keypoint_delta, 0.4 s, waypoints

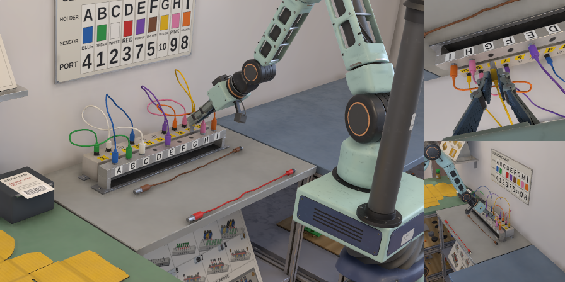R 24 727 1861, -52 70 48, -67 2 -74, 14. Base. Camera 855, 4 39 92, 100 -9 0

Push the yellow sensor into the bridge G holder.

R502509498488500490507499511 B500500500
